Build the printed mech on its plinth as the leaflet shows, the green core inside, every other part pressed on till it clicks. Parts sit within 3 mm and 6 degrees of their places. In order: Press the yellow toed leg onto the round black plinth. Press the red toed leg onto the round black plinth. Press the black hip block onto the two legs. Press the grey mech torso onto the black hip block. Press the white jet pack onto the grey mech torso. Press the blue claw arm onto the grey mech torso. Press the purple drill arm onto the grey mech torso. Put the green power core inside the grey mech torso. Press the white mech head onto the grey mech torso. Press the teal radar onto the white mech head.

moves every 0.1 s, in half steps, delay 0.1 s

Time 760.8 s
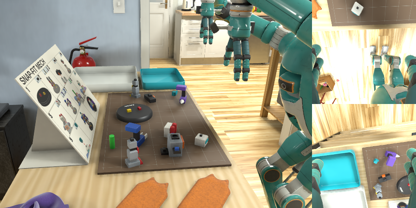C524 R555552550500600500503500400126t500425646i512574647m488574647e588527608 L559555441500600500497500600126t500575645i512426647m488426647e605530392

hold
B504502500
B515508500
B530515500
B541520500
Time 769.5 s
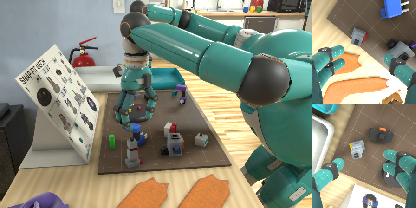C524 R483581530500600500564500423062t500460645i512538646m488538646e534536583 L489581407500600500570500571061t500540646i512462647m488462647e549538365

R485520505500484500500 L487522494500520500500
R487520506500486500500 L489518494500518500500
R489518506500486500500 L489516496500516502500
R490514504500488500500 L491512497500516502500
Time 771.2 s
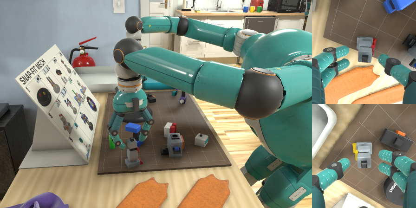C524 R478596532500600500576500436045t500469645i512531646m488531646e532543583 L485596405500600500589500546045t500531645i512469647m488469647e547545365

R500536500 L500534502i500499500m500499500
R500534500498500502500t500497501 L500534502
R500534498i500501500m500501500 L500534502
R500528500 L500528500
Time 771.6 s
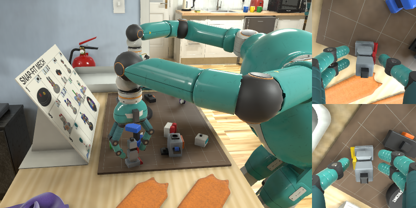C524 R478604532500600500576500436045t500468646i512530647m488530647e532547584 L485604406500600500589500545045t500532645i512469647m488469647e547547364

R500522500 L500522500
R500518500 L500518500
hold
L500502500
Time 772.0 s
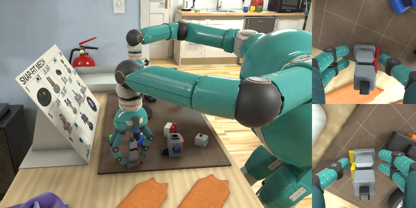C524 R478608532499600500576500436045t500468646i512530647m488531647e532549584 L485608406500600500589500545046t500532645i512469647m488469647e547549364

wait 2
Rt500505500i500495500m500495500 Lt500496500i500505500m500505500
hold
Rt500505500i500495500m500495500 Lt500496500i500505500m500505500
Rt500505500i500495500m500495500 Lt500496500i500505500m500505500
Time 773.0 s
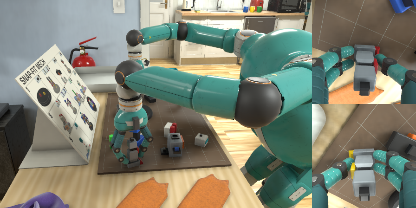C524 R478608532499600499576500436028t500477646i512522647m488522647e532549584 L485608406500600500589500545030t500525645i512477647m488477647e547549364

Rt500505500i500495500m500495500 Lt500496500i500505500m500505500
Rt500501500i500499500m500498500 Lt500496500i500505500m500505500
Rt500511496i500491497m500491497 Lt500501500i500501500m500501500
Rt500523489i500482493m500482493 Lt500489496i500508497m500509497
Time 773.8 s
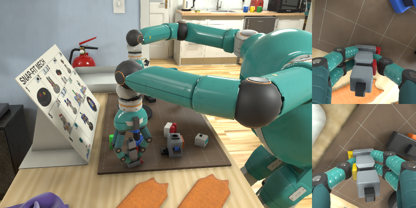C524 R478608532499600499576500436017t500483644i512518646m488518647e532549584 L485608406500600500589500545018t500518644i512483646m488483646e547549364

Rt500528485
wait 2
R500492500
R502484500
R500474500
R500468500e499480496
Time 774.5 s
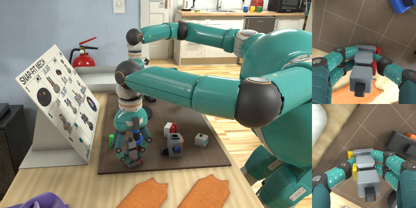C524 R478607532499600499576500436017t500483644i512518646m488518647e532549584 L485608406500600500589500545017t500518644i512483646m488483646e547549364

R500462498500504498500e499478494
R499460494500508498500e499478492
R498464486498510500500e496486490
R498472476498510500500e491490483
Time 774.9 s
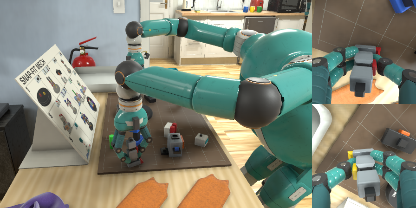C524 R478599531500600499575499433017t500483644i512518646m488518647e532544583 L485608406500600500589500545017t500518644i512483646m488483646e547549364

R497486462500510498500
R495492450500512498500
R496500442498512498500
R497500438498512498500
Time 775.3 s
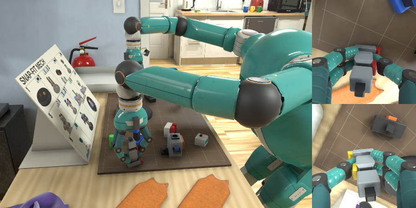C524 R478595523501600498569498427017t500483644i512518646m488518647e529543578 L485608406500600500589500545017t500518644i512483646m488483646e547549364

R497500438498512500500
R497502438498512500500
R499502437496512499500
R499500437496512499500
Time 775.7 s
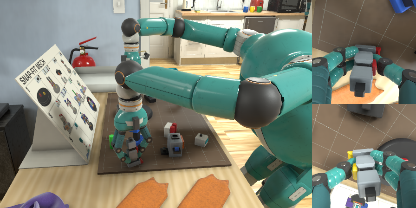C524 R477595510501600497562497422017t500483644i512518646m488518647e525543568 L485608406500600500589500545017t500518644i512483646m488483646e547549364

R498500440498512498500
R496500442498512498500
R495502446498512500500
R495502450498512500500
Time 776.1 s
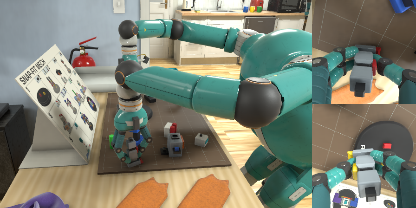C524 R476595496502600494554494416017t500483644i512518646m488518647e522544558 L485608406500600500589500545017t500518644i512483646m488483646e547549364

R496504454498510498500
R497504460498508498500
R499508470498508500500
R498512478500506500500t500527486m500475488
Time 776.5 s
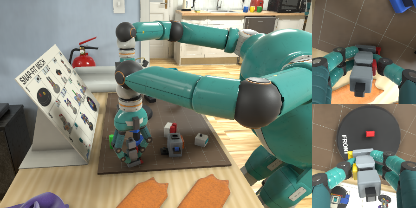C524 R476596486503600493548493412017t500483644i512518646m488518647e520545549 L485608406500600500589500545017t500518644i512483646m488483646e547549364

R498516486500504500500
R499514492
R499508496
hold
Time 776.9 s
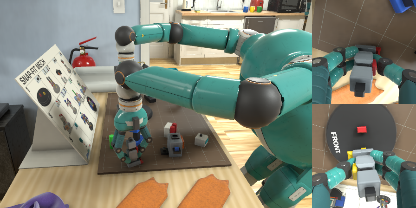C524 R475599483502600493545492411017t500483644i512517646m488518646e520546546 L485608406500600500589500545017t500518644i512483646m488483646e547549364

hold
R502502500
R502506500500500498500
R502508500
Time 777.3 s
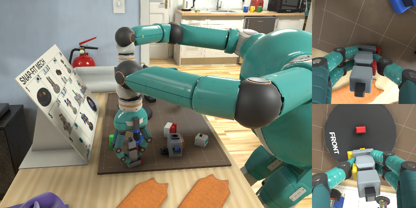C524 R475600483502600493545492411017t500483644i512517646m488518646e519546546 L485608406500600500589500545017t500518644i512483646m488483646e547549364

R502508500500500498500
R502508502 Lt500474487m500525488
hold
R500502500
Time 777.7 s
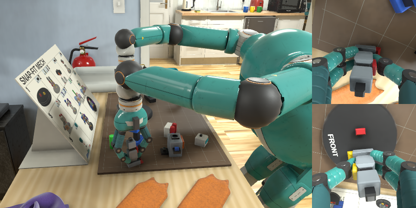C524 R476601483503600492545492411017t500483644i512517646m488518646e519547546 L485608406500600500589500545017t500518644i512483646m488483646e547549364

hold
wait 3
R498502500500502498500
R498504500
hold
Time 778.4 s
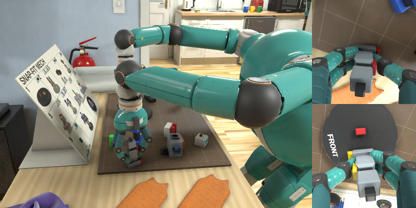C524 R475602483504600492544491411017t500483644i512517646m488518646e519548546 L485608406500600500589500545017t500518644i512483646m488483646e547549364

R500502500
R500504500
hold
R500506500
R500504500
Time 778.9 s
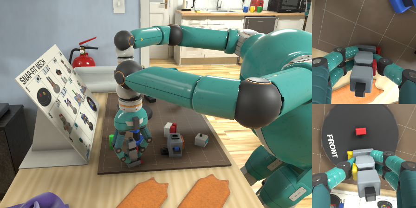C524 R475603483504600492544491411017t500483644i512517646m488518646e519548546 L485608406500600500589500545017t500518644i512483646m488483646e547549364

R500504500t500527487i500475488
hold
R500502500
R500502500
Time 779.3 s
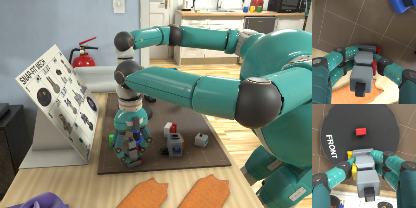C524 R475603483504600492544491411017t500483645i512517646m488517646e519549546 L485608406500600500589500545017t500518644i512483646m488483646e547549364

R500504498
hold
R500502498
R500504500
hold
R500506500
hold
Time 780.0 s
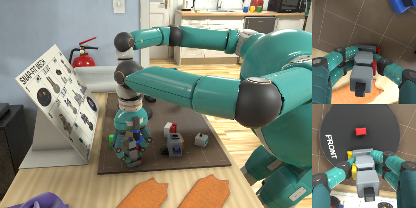C524 R475604483504600492544491411017t500483645i512517646m488517646e519549546 L485608406500600500589500545017t500518644i512483646m488483646e547549364

R502506500
hold
hold
hold
R502500500 Lt500474488i500524489
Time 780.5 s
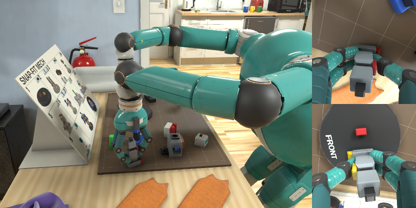C524 R475604483504600493544492411017t500483645i512517646m488517646e519549546 L485608406500600500589500545017t500518644i512483646m488483646e547549364

hold
R502498500
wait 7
Rt500514495i500487495m500487495
Rt500499500i500499500m500499500
Rt500498500i500501500m500501500
Rt500498500i500503500m500503500
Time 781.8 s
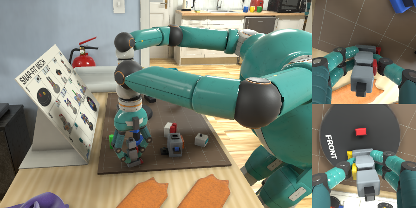C524 R475604483504600493544492411019t500482645i512518647m488518647e519549546 L485608406500600500589500545018t500518644i512484646m488484646e547549364

R500500500t500497500i500504500m500504500
Rt500493500i500508500m500508500
Rt500485500i500513500m500512500
Rt500487500
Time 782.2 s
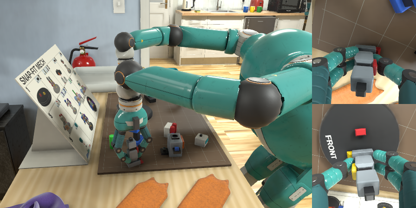C524 R476604483504600492544491411031t500476645i512524647m488524647e519549546 L485608406500600500589500545018t500518644i512484646m488484646e547549364

Rt500493500m500507500
hold
hold
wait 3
R500490500t500491500i500508500m500509500 L500492500
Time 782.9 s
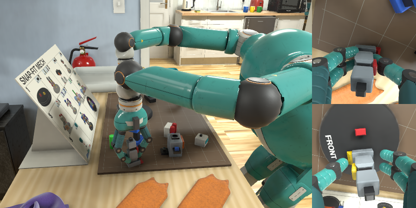C524 R475604483504600492544491411050t500466645i512533647m488533647e519549546 L485608406500600500589500545018t500518644i512484646m488484646e547549364

R500478500t500483500i500517500m500517500 L502482498
R500468500t500482500i500518500m500518500 L502474498
R500464500 L500470498
R500460500 L498466500
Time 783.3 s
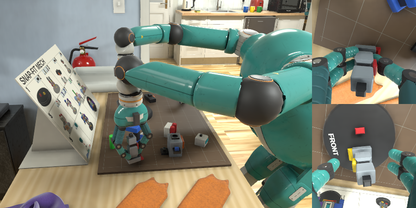C524 R476599482504600492544491411081t500450645i512548647m488548647e519547546 L485604405500600500589500545018t500518644i512484646m488484646e548548364

R500454500 L500464500
R500448502 L500458500500492500500
R500444502 L502454500498484498500
R501444504 L500450502498478498500
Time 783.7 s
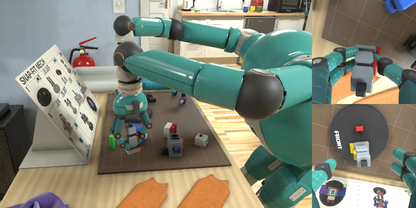C524 R476588483504600492544491411088t500447645i512552647m488552647e520542545 L485595405500600500587500548018t500518644i512484646m488484646e548545365

R503448508 L498448502500474498500
R510462523502500502500 L498446502500470500500
R517480538 L499450508498468500500e494474513
R523494553 L500462522498466498500e489476518
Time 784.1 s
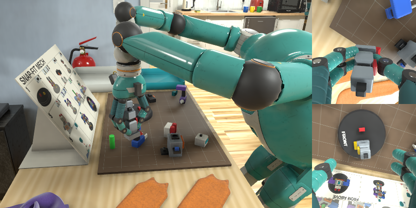C524 R477579486503600493544492411088t500447645i512552647m488552647e521536546 L485584406501600500576500565018t500518644i512484646m488484646e547541366

R529504562502502500500 L501474538498466498500
R532506566502502502500 L499488553498464500500
R533508563504502499500 L500498561498464500500
R534506565504500499500 L502500567498462500500
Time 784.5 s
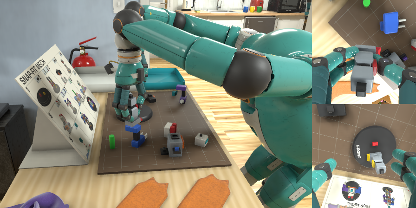C524 R483579499502600494543494410088t500447645i512552647m488552647e524536561 L485580415501600498556501583018t500518644i512484646m488484646e543537371

R532508566502500500500 L502500571498462500500
R529506564502502500500 L500500571498462500500
R529504560504502501500 L498502571498462500500
R526510554e529492548 L500504571498462500500
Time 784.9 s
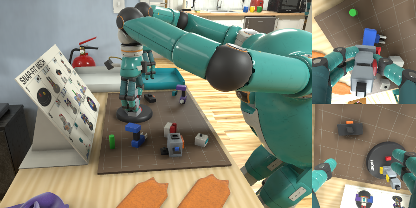C524 R490580513501600496542496409088t500447645i512552647m488552647e529537575 L485580430502600497531502595017t500518644i512484646m488484646e537537379

R522518547e526498542 L501502573498462500500
R516528532502502500500 L501500573498462500500
R509538519 L498498571498462502500
R503546508504500501500 L498502569498464502500
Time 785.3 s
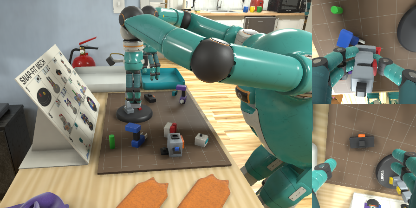C524 R494585522501600498541498409088t500447645i512552647m488552647e535537584 L485580446503600496502504600017t500518644i512484646m488484646e531536390

R500544500 L500500569498466500500e483488556
R500542498 L500500571498466500500
R500538502500502500500 L500500571498466502500
R500532502 L500504567498468502500
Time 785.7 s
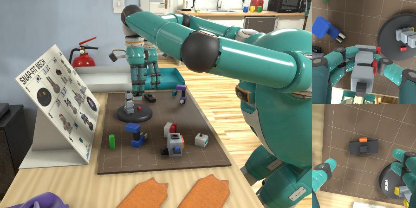C524 R495595522500600500542500409088t500447645i512552647m488552647e534540586 L485580461503600495476506597017t500518644i512484646m488484646e527534403

R500524500 L499500565500472500500
L499502565500474500500
R500504502 L499502565498478502500
L500504559498488502500
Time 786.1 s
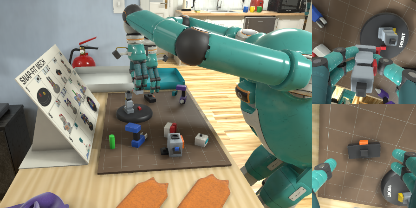C524 R495599523500600500541500409088t500447645i512552647m488552647e534543586 L485581475504600495456507590017t500518644i512484646m488484646e525534416

L501508553
L501516538
L501524528
L501532516
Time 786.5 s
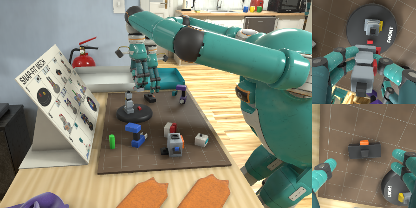C524 R495599523500600500541500409088t500447645i512552647m488552647e534543586 L485583486504600494453507588017t500518644i512484646m488484646e524535427

L501536508
L501540504
L500538502
L498534500
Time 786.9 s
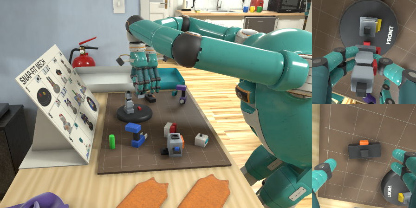C524 R495599523500600500541500409088t500447645i512552647m488552647e534543586 L486591487503600494453507588017t500518644i512484646m488484646e523539428

L498530500
L498526500
L500522500
hold
